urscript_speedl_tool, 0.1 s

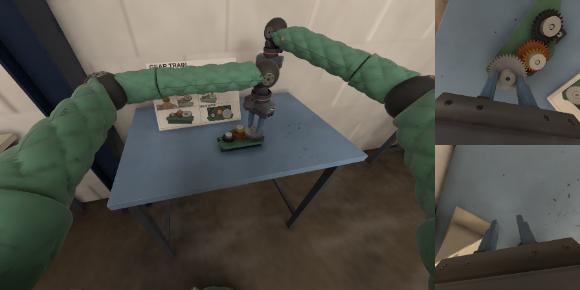R 233 311 784, 0 100 0, 86 0 -51, 35. L 152 393 533, -1 100 0, -62 0 78, 34. Camera 483, 0 68 73, 100 0 0

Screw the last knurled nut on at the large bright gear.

speedl(in_tool([0.000, 0.001, 0.000, 0.00, 0.00, 0.00]), a=5) # right
rq_move(173) # right
speedl(in_tool([0.001, 0.003, -0.004, 0.01, 0.01, -2.01]), a=5) # left
rq_move(166) # left
